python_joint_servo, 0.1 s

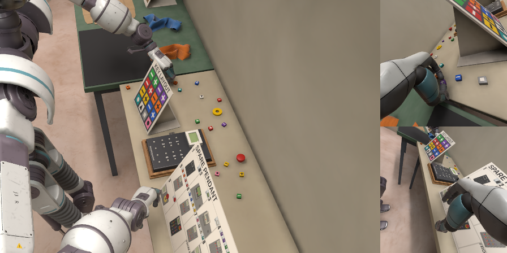R joints 31 90 -73 134 49 -16 3, 310 -293 877, 4 5 -100, 58 81 6, 70, tips 21 13 153, 30 103 155, 6 104 155. L joints 45 75 -77 89 146 -25 -92, 532 463 786, 13 -15 -98, -63 75 -20, 5, tips 24 -39 134, 26 -76 135, 8 -54 93. Torso joints 568. Base. Camera 275 -1005 2094, 17 65 -74, 97 -24 1
right.servo_j([0.544, 1.570, -1.283, 2.333, 0.855, -0.284, 0.053])
right.gripper.move(0.070)
right.move_thumb(0.021, 0.013, 0.153)
right.move_index(0.030, 0.103, 0.155)
right.move_middle(0.006, 0.104, 0.155)
left.servo_j([0.780, 1.304, -1.346, 1.545, 2.556, -0.442, -1.604])
left.gripper.move(0.005)
left.move_thumb(0.024, -0.039, 0.134)
left.move_index(0.026, -0.076, 0.135)
left.move_middle(0.008, -0.054, 0.093)
torso.move(0.568)
base.move(0.000, 0.000, 0.000)

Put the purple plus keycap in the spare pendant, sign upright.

left.servo_j([0.780, 1.305, -1.346, 1.546, 2.556, -0.441, -1.603])
left.gripper.move(0.001)
left.move_thumb(0.024, -0.041, 0.134)
left.move_index(0.027, -0.071, 0.135)
